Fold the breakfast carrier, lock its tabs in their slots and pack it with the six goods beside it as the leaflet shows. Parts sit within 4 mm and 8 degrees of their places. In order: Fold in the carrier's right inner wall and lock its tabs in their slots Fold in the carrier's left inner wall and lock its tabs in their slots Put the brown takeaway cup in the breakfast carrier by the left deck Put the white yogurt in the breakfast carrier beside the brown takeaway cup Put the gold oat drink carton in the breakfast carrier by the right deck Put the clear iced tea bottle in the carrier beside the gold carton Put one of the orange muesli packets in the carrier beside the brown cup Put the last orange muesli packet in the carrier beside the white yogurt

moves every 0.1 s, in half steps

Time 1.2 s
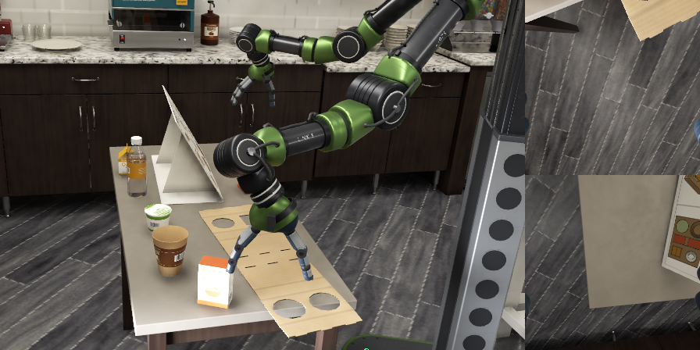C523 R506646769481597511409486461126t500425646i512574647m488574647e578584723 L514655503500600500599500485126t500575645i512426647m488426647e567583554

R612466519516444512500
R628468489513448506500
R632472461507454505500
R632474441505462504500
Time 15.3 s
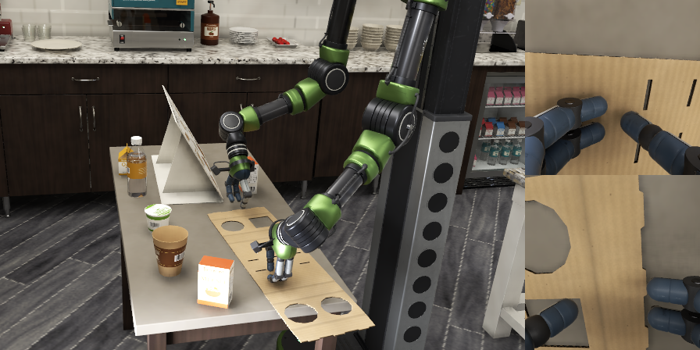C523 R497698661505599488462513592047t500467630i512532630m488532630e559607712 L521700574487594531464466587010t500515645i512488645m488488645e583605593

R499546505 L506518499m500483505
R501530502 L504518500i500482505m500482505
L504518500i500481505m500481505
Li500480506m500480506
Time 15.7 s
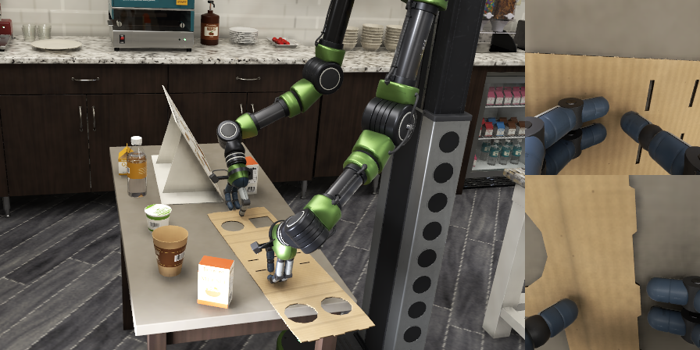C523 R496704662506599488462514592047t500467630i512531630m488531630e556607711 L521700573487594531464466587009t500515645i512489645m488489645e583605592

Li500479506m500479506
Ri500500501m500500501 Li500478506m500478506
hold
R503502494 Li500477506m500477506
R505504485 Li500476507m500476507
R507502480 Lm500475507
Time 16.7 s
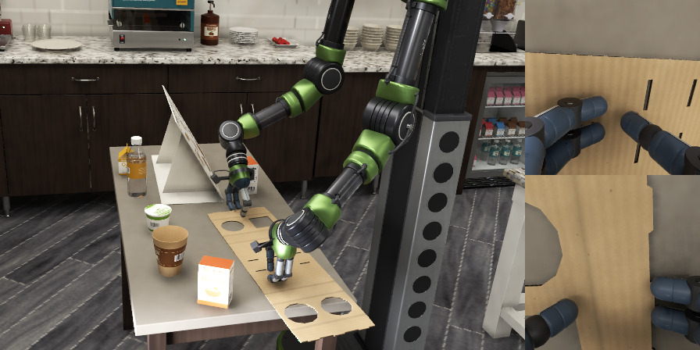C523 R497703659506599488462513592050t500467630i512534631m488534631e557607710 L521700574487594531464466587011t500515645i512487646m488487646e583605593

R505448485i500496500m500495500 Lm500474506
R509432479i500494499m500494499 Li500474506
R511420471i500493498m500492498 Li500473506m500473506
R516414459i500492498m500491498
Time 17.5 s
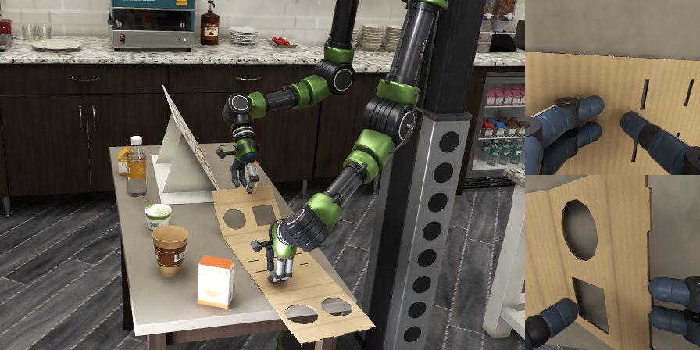C523 R501679650505599488462513592047t500467630i512532630m488531630e565608713 L521699573487594531464467587013t500515645i512485647m488485647e583605593

R494476513490500494500
R478510547487500494500
R471546567484500493500i500502501m500502501 Lm500475506
R472576564485500495500i500505502m500505502
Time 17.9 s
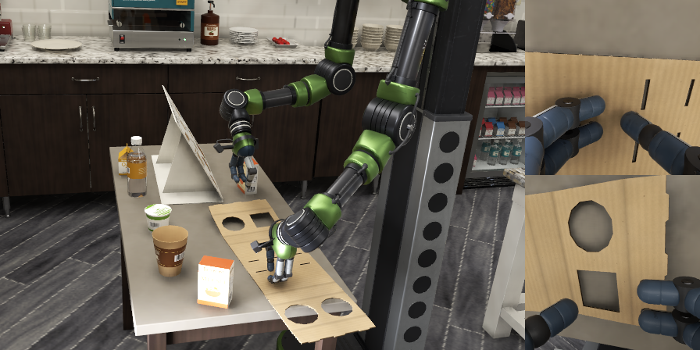C523 R499679655509598481462521590041t500467630i512525628m488525628e565608714 L521699573487594531464466587012t500515645i512486647m488486647e583605593

R479596549491500496500i500506502m500506502
R488606528495500499500
R496608509
R500588500
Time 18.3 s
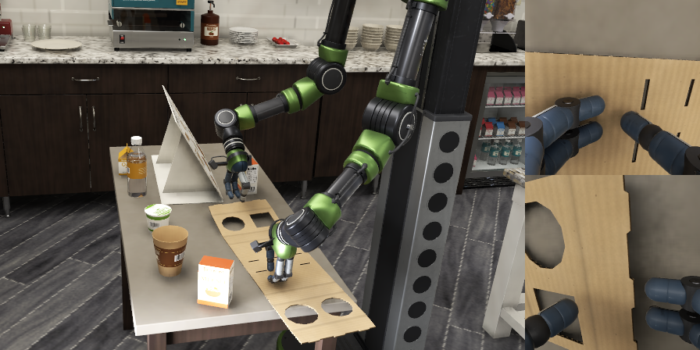C523 R497696661511596476463527589046t500467630i512531630m488531630e557607712 L521699573487594531464467587013t500515645i512485647m488485647e583605593

R501554497
hold
hold
hold
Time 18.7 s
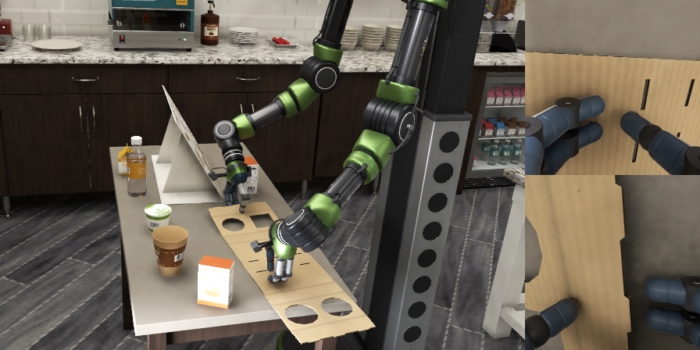C523 R497703661510596476463526589046t500467630i512531630m488531630e554607711 L521699573487594531464467587013t500515645i512485647m488485647e583605593

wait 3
R500502496t500501500
hold
R499502494
hold
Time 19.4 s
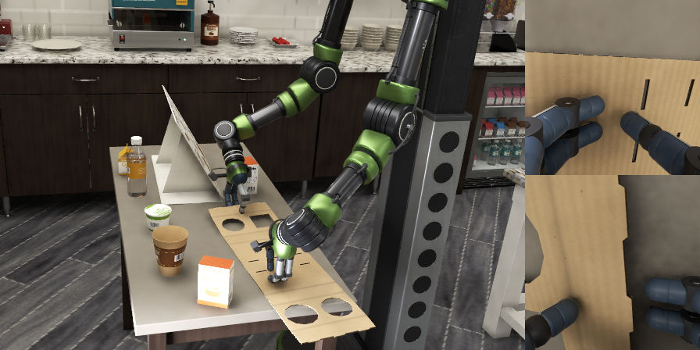C523 R497703661510597476463526589046t500468630i512531630m488531630e553607711 L521699573487594531464467587013t500515645i512485647m488485647e583605593

hold
hold
R508500482504500500500
R514502464508502502500
R518502455512502505500t500499500
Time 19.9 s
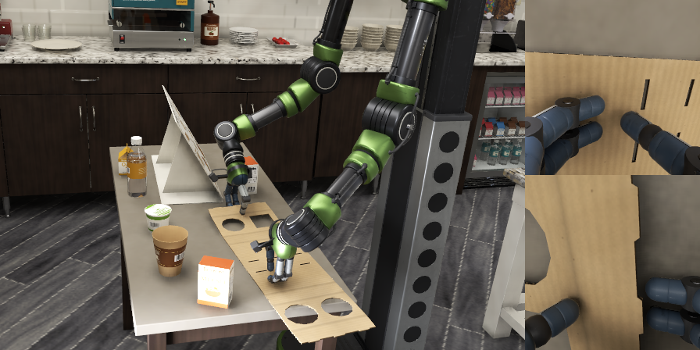C523 R497703659510597478463524590046t500468630i512531630m488531630e554607710 L521699573487594531464467587013t500515645i512485647m488485647e583605593

R516502456517502506500
R513504467529500511500
R509506479542500517500
R505504485551500521500
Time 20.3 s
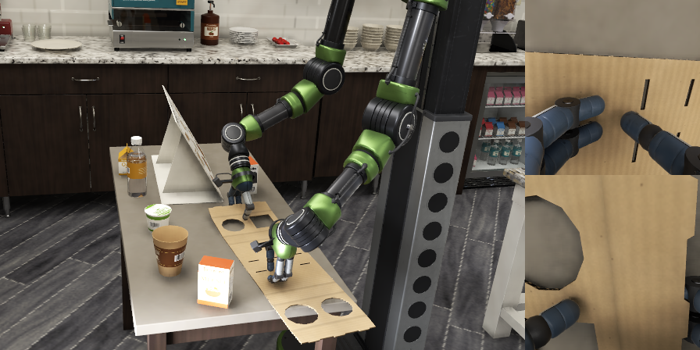C523 R499703654504600493462508592046t500469628i512532631m488533631e557607709 L521699573487594531464467587013t500515645i512485647m488485647e583605593

R505502485554500522500 Li500475505m500475505
R509496479551500521500
R512492472545500518500t500495504m500497499
R514490464522500510500t500492505i500497499
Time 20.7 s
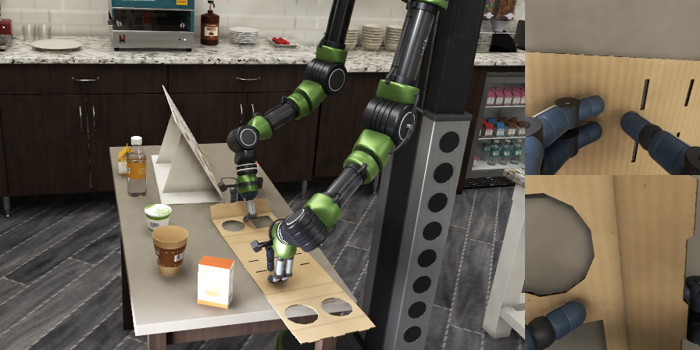C523 R500703652493598521463478590044t500473626i512534632m488534632e557607706 L521699573487594531464467587013t500515645i512485647m488485647e583605593

R516490459497500499500t500491505i500496498m500495498
R516494459479500491500t500491504i500495498 Li500476505
R512498468469500486500t500493502i500494498m500494498
R500498496463500484500t500499500i500494498m500493498
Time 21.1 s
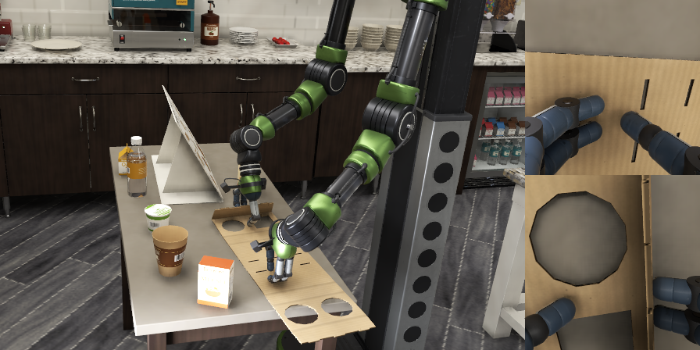C523 R502701647494598516463482591052t500465631i512534631m488534631e557607705 L521699573487594531464467587013t500515645i512485647m488485647e583605593

R490492519464500486500t500503498i500493498
R490474519473500490500m500492498 Lm500476505
R498456504i500495499
R507440480i500497500
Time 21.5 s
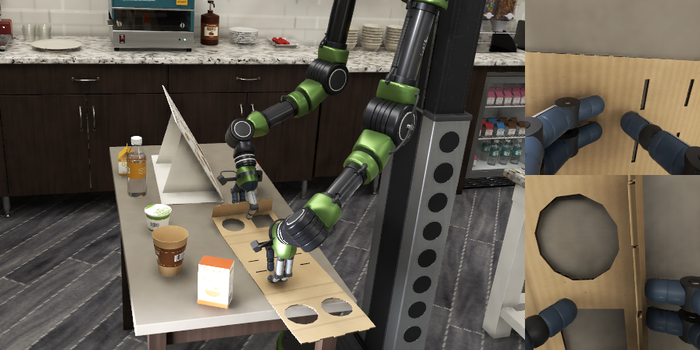C523 R502697648501600498462503593045t500467630i512529629m488529629e560607709 L521699573487594531464467587013t500515645i512485647m488485647e583605593

R513430463t500501500m500498500
R519428448i500499501
R523430436i500500501m500499501
R528436424 Li500477505
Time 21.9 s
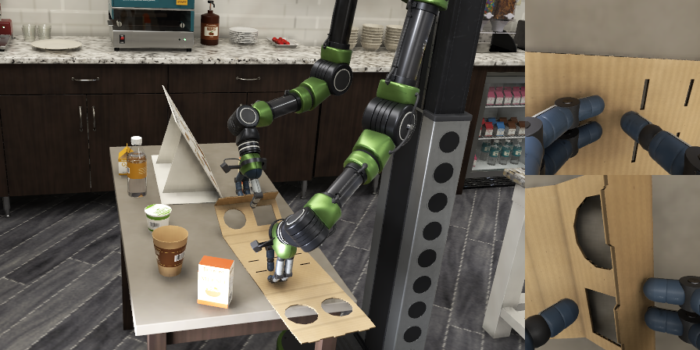C523 R504686642501600497462503593045t500468630i512530630m488530630e562608710 L521699573487594531464467587013t500515645i512485647m488485647e583605593

R533442412m500499500
R537458403i500499500
R540476397
R541494398496500498500m500499500
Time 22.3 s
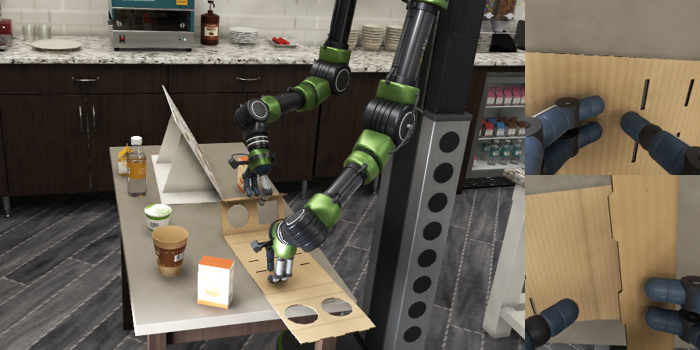C523 R510678627501600498462503593045t500468630i512530631m488530630e560607706 L521699573487594531464467587013t500515645i512485647m488485647e583605593

R538508402i500499500m500501500
R538520409491500496500i500500499 Lm500476505
R534518418489500497500i500501500m500502500
R529478442485500495500 Li500477505
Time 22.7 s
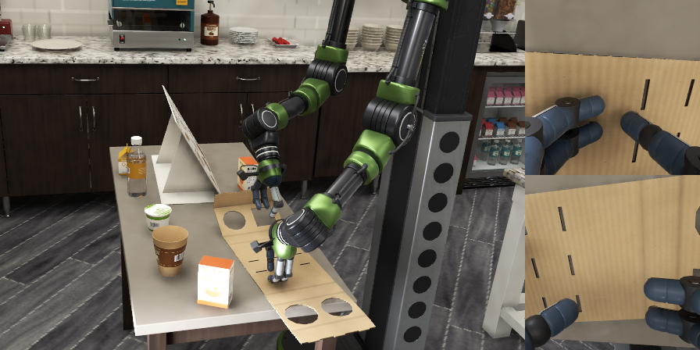C523 R517680611503600494462507592045t500468630i512530630m488530630e557606699 L521699573487594531464467587013t500515645i512485647m488485646e583605593

R520430470484500493500 Lm500476505
R515394498482500492500i500501500
R508386523481500490500
R499404558479500491500
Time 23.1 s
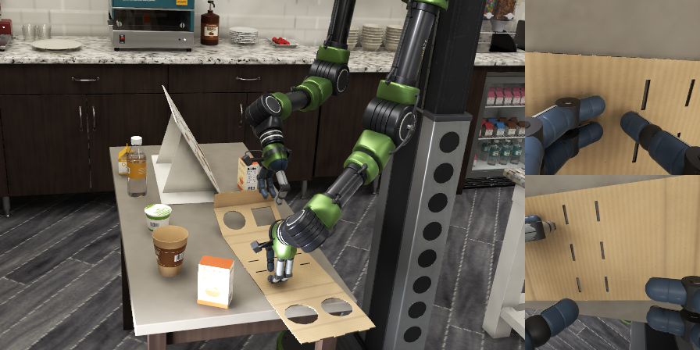C523 R520665608507598484463517591046t500468630i512531630m488531630e560607703 L521700573487594531464466587012t500515645i512486646m488486646e583605593

R486432593479500491500
R479462620482500492500 Li500476505
R474480632482500492500
R473490638484498493500
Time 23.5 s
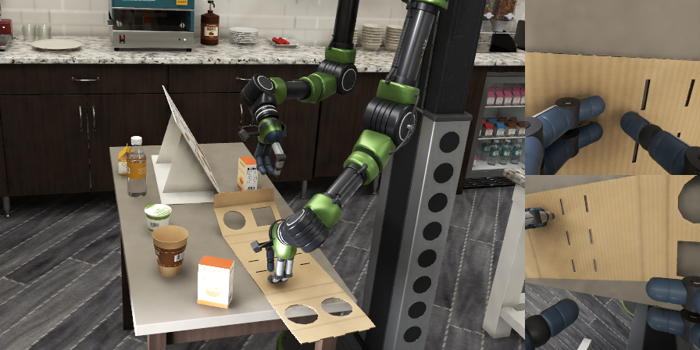C523 R517656626511595472464530588046t500468630i512531630m488531630e568608715 L521700573487594531464466587012t500515645i512486646m488486646e583605593

R471494639484500493500
R469496640484500493500
R472496633484500493500
R482496593
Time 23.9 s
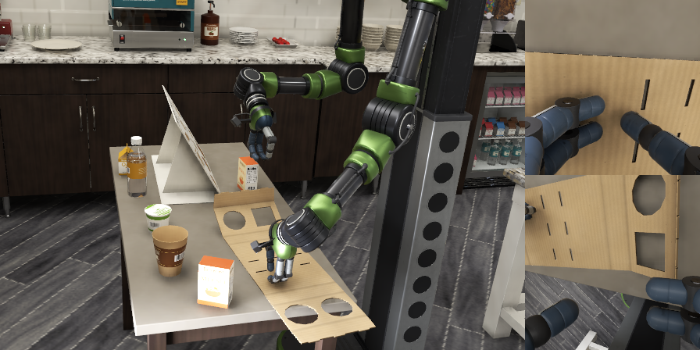C523 R512655649515591462466541585046t500468630i512531630m488531630e577608719 L521700573487594531464467587013t500515645i512485646m488485646e583605593

R491498549
hold
Lm500476506
hold
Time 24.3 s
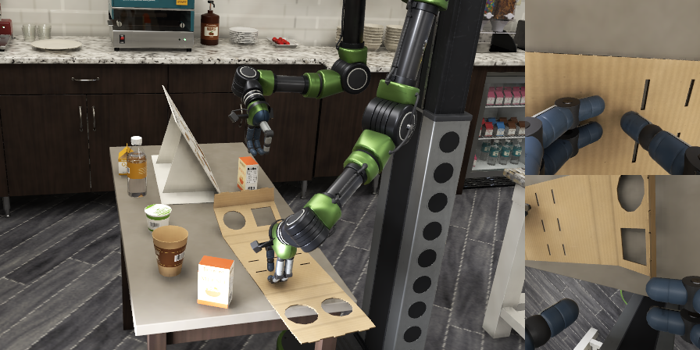C523 R511654656516591461466542584046t500468630i512531630m488531630e578607719 L521699573487594531464467587013t500515645i512485646m488485646e583605593

R499502498
Rt500498502i500502502m500502502
Rt500488510i500511510m500511510
Rt500473516i500526516m500526516
Rt500464514i500532515m500532515
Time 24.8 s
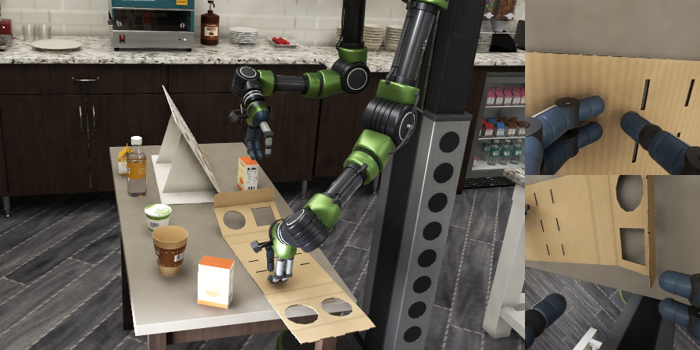C523 R511655656516591461466542584081t500450642i512549643m488548643e578607719 L521699573487594531464467587013t500515645i512485646m488485646e583605593

Rt500470507i500527508m500528508
Ri500515502m500515502
Rt500492499i500510499m500510499
Rm500505499
